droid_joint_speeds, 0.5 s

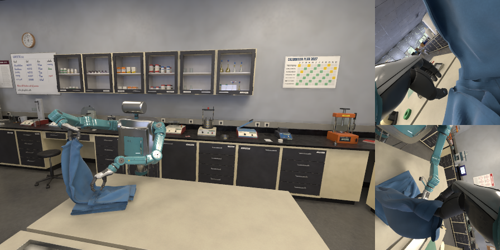R joints 107 16 -67 26 117 -99 -106, 612 -151 439, 36 24 -90, -49 87 4, 1, tips 15 36 125, 22 52 126, 5 53 127. L joints 52 13 -48 76 23 -48 22, 645 38 150, 30 -13 -95, -85 41 -32, 34, tips 15 -22 124, 21 -71 125, 4 -71 125. Torso joints 356. Base. Camera 1535 862 778, -96 -23 -18, -24 97 1

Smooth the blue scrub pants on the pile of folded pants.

[0.00, 0.00, 0.00, 0.00, 0.00, 0.00, 0.00, 1.00, 0.000, 0.000, 0.000, 0.000, 0.000, 0.000, 0.000, 0.000, 0.000, -0.03, 0.23, 0.01, 0.49, 0.29, -0.40, -0.08, 0.65, 0.000, 0.000, 0.000, 0.000, 0.000, 0.000, 0.000, 0.000, 0.000, 0.000, 0.000, 0.000, 0.000]
